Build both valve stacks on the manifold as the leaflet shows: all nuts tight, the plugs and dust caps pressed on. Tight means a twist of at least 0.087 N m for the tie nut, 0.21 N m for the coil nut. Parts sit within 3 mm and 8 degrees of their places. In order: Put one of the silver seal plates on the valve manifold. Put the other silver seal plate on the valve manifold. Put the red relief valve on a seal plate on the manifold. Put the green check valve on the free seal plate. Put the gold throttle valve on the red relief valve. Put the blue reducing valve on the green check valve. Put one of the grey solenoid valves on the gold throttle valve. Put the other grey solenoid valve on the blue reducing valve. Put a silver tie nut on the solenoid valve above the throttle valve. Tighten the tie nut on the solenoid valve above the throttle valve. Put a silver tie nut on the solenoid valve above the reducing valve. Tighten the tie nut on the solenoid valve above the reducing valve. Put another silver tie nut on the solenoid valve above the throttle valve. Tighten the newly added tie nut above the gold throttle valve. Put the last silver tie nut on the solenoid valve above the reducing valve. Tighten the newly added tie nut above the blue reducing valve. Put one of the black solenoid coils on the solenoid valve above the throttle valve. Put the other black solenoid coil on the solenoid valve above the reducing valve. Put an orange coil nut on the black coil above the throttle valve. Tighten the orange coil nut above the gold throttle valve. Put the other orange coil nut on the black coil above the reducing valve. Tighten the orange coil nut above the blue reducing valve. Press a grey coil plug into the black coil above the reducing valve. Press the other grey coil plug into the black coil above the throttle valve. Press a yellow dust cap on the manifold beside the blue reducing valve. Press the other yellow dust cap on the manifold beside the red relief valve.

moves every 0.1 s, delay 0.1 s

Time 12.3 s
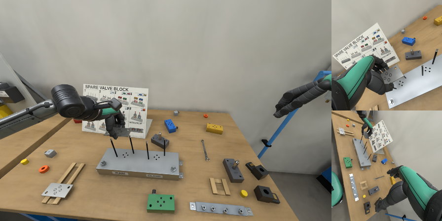C534 R575537291500600501441499580096t515488623i521606624m504606625r487607622l472604602e623561248 L454585334511599500494500400041t514482624i521426626m504426626r487426622l472430609e383551254

hold
hold
hold
L500500500500501500500
L500501500
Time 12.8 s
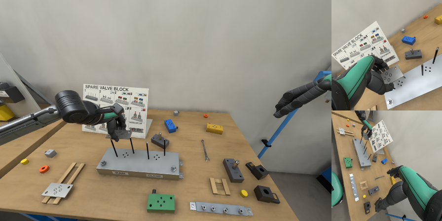C534 R575536291500600501441499580096t515488623i521606624m504606625r487607622l472604602e623561248 L454586334511599500494501400041t514482624i521426626m504426626r487426622l472430609e383552254

L500503501499501499500
L500504501499502499500
L500504501500502499500
L499503500
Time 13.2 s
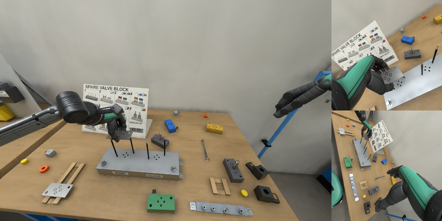C534 R575536291500600501441499580096t515488623i521606624m504606625r487607622l472604602e623561248 L454588334512599499491500400041t514482624i521426626m504426626r487426622l472430609e383552253

L499503500500501499500
L500502500
L500502500
L501503500
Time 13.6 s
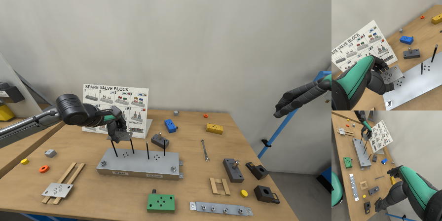C534 R575536291500600501441499580096t515488623i521606624m504606625r487607622l472604602e623561248 L454589335513599499490500400041t514482624i521426626m504426626r487426622l472430609e383553253

L500504500
L500504500
L500503499
hold
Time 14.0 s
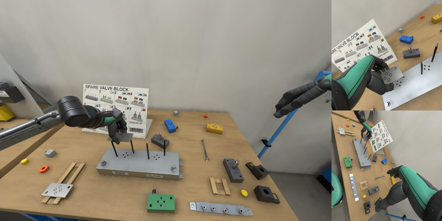C534 R575536291500600501441499580096t515488623i521606624m504606625r487607622l472604602e623561248 L454591335513599499490500400041t514482624i521426626m504426626r487426622l472430609e383553253

L500500500
hold
hold
hold
L500509500
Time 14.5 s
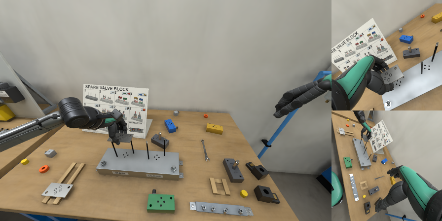C534 R575536291500600501441499580096t515488623i521606624m504606625r487607622l472604602e623561248 L454592335513599499490500400041t514482624i521426626m504426626r487426622l472430609e383554253

L500520500
L500525500498500500500
L500524501495500499500
L500522501492500498500
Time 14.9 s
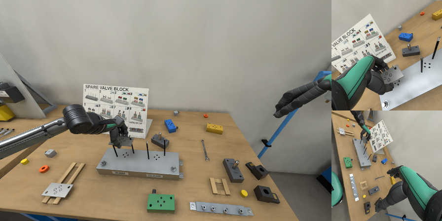C534 R575536291500600501441499580096t515488623i521606624m504606625r487607622l472604602e623561248 L454600335513599497490498401041t514482624i521426626m504426626r487426622l472430609e384557253

L500521502490500497500
L500520502490500497500e506503509
L500520502491500498500
L500517501494500499500t502484497i499508499m501504499r501503499
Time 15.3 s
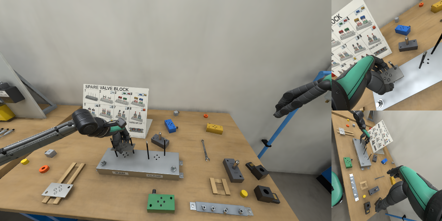C534 R575536291500600501441499580096t515488623i521606624m504606625r487607622l472604602e623561248 L454609335517597483490484402041t514482624i521426626m504426626r487426622l472430609e386558256

L500513500497500499500
L500511500
L500510500
L501506500t500485497r500502500
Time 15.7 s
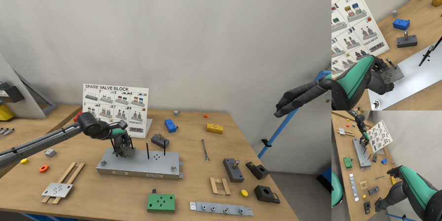C534 R575536291500600501441499580096t515488623i521606624m504606625r487607622l472604602e623561248 L454615335518596479489480403041t515482624i520426626m504426626r488427621l473430609e387560256

L501502500
hold
hold
Lt500493499i500504499m500502499r500501500
Lt501500500i500500501m500501500r500501500
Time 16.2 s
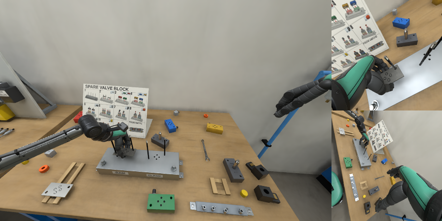C534 R575536291500600501441499580096t515488623i521606624m504606625r487607622l472604602e623561248 L454616335517596479490480402041t515482624i520426626m505426626r488426622l473430609e387560256

Lt500501500i500499500m500499500r500499500l500499500
Lt500501500i500498500m500498500r500498500l500498500
Lt500502500i500498499m500497500r500497500l500497500
Lt500503500i500496500m500496500r500496500l500495500
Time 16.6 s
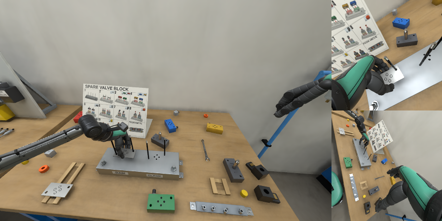C534 R575536291500600501441499580096t515488623i521606624m504606625r487607622l472604602e623561248 L454616335518596479489481402045t515484624i520424626m504425626r488425622l473428609e387560256

Lt500508500i500492500m500492500r500491500l500487500
Lt500506500i500492500m500492500r500491500l500486500
hold
hold
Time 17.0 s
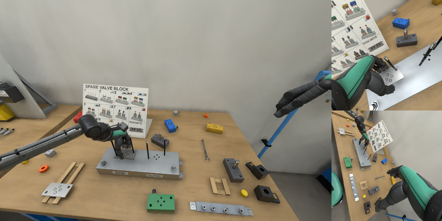C534 R575536291500600501441499580096t515488623i521606624m504606625r487607622l472604602e623561248 L454616335518596479489480402059t515491624i520416626m504416626r488416622l472414609e387560256

hold
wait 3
L500488500
L500474500
L500457500
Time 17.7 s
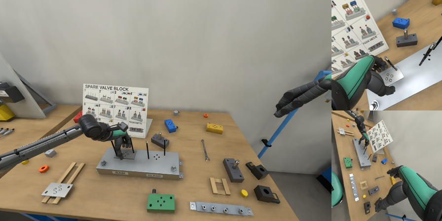C534 R575536291500600501441499580096t515488623i521606624m504606625r487607622l472604602e623561248 L454613335518596479490481402061t515491624i520415626m504415626r488415622l472412609e387559256

L500445499
L498438499499502500500e498477506
L496438497500506500500t500502500i501498500m500498500r500498500l500498500
L488448493501518500500t500505500i501495500m500495500r500495500l500495499
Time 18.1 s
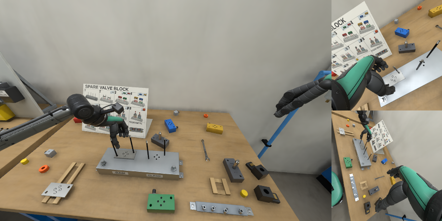C534 R575536291500600501441499580096t515488623i521606624m504606625r487607622l472604602e623561248 L453590335517596479488480403061t515491624i520415626m504415626r488414622l472412609e385551258

L480464487502531500500
L474481484502539499500i500497500
L473495483502542499500
L472503483502543499500
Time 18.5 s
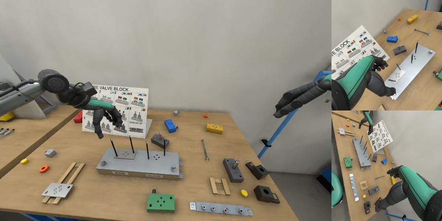C534 R575536291500600501441499580096t515488623i521606624m504606625r487607622l472604602e623561248 L445577329507597476447483417071t515496624i521410626m504410626r488410622l473408608e382549253

L473504483503543498500
L472504482502543498500
L472505482502543498500e500500500
L472505482501542497500
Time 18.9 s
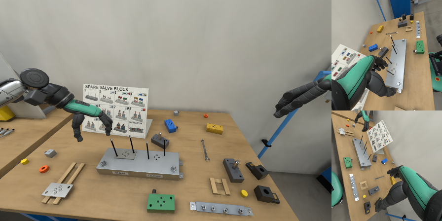C534 R575536291500600501441499580096t515488623i521606624m504606625r487607622l472604602e623561248 L433579322495598480408487462071t515496624i521410626m504410626r488410622l473408608e381550251

L472504482501542497500
L472505482501543497500
L472505482500543498500
L472505482500542498500e501493504
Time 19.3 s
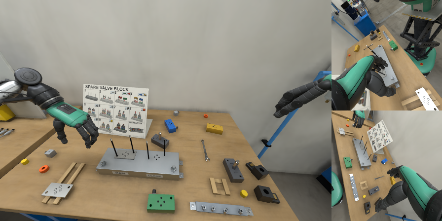C534 R575536291500600501441499580096t515488623i521606624m504606625r487607622l472604602e623561248 L421581315489599488403492521071t515496624i521410626m504410626r488410622l473408608e382550253

L472505483499542498500e498481502
L473504484499539498500e496468500
L475504485498536498500e496461496
L476503484498534498500e497458494
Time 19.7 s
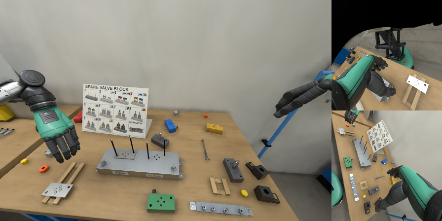C534 R575536291500600501441499580096t515488623i521606624m504606625r487607622l472604602e623561248 L410582308487599495430494571071t515496624i521410626m504410626r488410622l473408608e381539252

L475503484498536499500e499461494
Re500501500 L473508483498538499500e500470492
L472517483498539498500e498484490
L475532485498535498500e496499491
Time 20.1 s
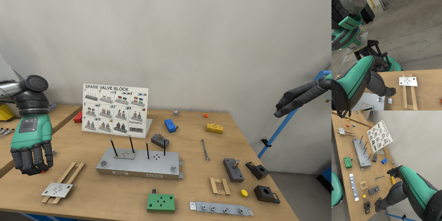C534 R575536291500600501441499580096t515488623i521606624m504606625r487607622l472604602e623561248 L399585301488599499476498597071t515496624i521410626m504410626r488410622l473408608e380527248

L483548490498524499500e498510498
L491557495499513500500e500514504
L497556498e502515508
L499545500e504512511
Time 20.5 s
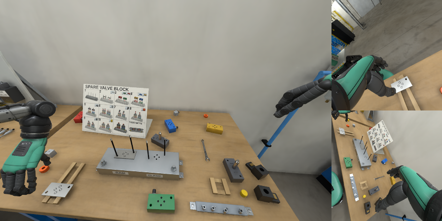C534 R575536291500600501441499580096t515488623i521606624m504606625r487607622l472604602e623561248 L393605297490600501506500600071t515496624i521410626m504410626r488410622l473408608e380531249

L500530500
L500517500
L500507499
hold
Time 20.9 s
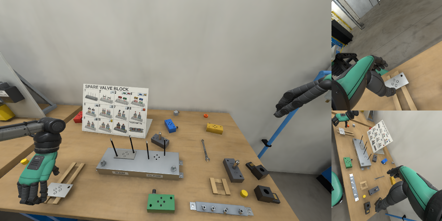C534 R575536291500600501441499580096t515488623i521606624m504606625r487607622l472604602e623561248 L393616297490599501506500600071t515496624i521410626m504410626r488410622l473408608e380534252

hold
L501510501
L502520501500501500500
L502526501
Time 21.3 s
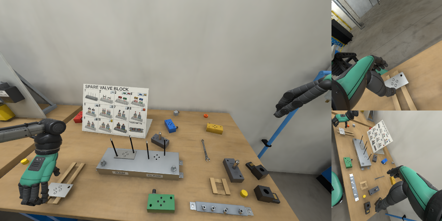C534 R575536291500600501441499580096t515488623i521606624m504606625r487607622l472604602e623561248 L393619298490599501507500600071t515496624i521410626m504410626r488410622l473408608e381536253

L501525501
L501521500
L501515499t500498500i500502500m500503500r500503500l500502501
L500508498t501496500i500501500m500501500
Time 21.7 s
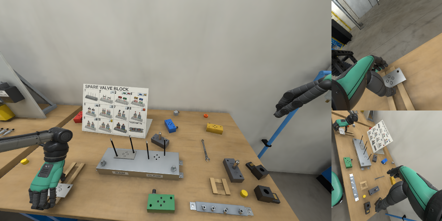C534 R575536291500600501441499580096t515488623i521606624m504606625r487607622l472604602e623561248 L394629298490599501507500600071t515496624i521410626m504410626r488410622l473408608e383539256

L499503497t501487500i500506500m500503499r500505500l500504501
L499500496t500496500i500503500m500504500
L500500496t500501500i500504500m500505500r500505500l500504500
L500500496i500504500m500505500l500503500
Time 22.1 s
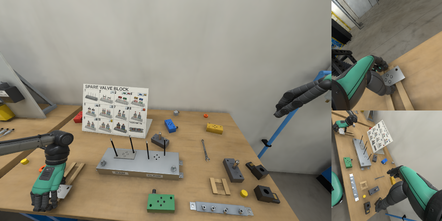C534 R575536291500600501441499580096t515488623i521606624m504606625r487607622l472604602e623561248 L394630296490599501507500600060t515489625i521414626m504414625r488415622l473413609e382539255

L500500496t500493500i500503500m500501500r500504500l500504500
L500499496t501479497i500508499m500502499r500502500
L499499496t502465493i499514498m500506499
Lt503465490i499516497m500508498
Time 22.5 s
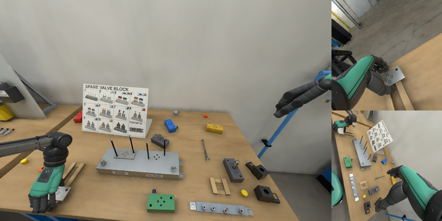C534 R575536291500600501441499580096t515488623i521606624m504606625r487607622l472604602e623561248 L394630295490599501508500600046t515480624i521421625m504418625r488419622l473417610e381539253

Lt500509501i500501500m500502500r500502500l500501500
Lt500512502m500502501
Lt500492499i500507500m500503500l500504500
Lt502472493i500514498m500506499r500504499l500504500
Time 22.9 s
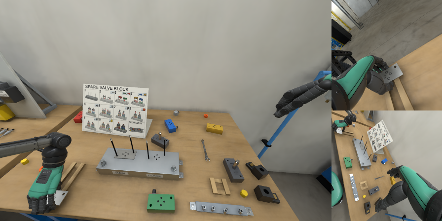C534 R575536291500600501441499580096t515488623i521606624m504606625r487607622l472604602e623561248 L393630294490599501507500600048t515484624i521421625m504421625r488420622l473418610e381539253

Lt504460486i499519496m500509498r500505499
Lt504465487i499520496m500509498r500505499
Lt503465487i499522495m500511497l500502500
Li500523495r500505500
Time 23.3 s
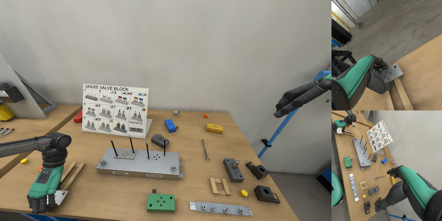C534 R575536291500600501441499580096t515488623i521606624m504606625r487607622l472604602e623561248 L393630295490599501507500600040t516476624i520421625m504421625r487422621l473422610e381539253

Lt502467488
Lt502469489i500520496m500509498
Lt501471491i500519497
L501493500t500474492i500517497m500508499
L501482500500499501500t500476493m501507499e498490496
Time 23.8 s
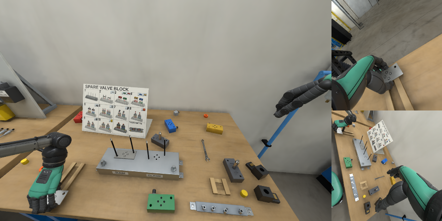C534 R575536291500600501441499580096t515488623i521606624m504606625r487607622l472604602e623561248 L394629294490599501507500600040t516477624i521422625m504422625r487422622l473424610e381539253

L509472501500492501500t500476493i500516497
L524465503500481500500t500477494i500515498r501503499
L537463505500470500500t500478494i500514498m500506499
L545463507499463500500
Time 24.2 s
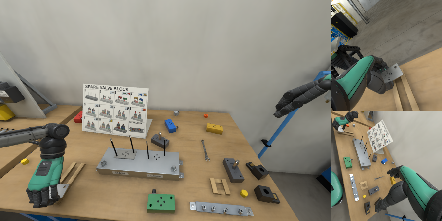C534 R575536291500600501441499580096t515488623i521606624m504606625r487607622l472604602e623561248 L402616296489599499483499598041t515478624i521422625m504422625r488422621l473424610e381535252

L548463508499460500500i500513498e501492501
L549462508500459500500t501477494i500514498e499490497
L549462507500458499500t501475493i500515497r500503500e497491493
L549463507500458499500e496490490
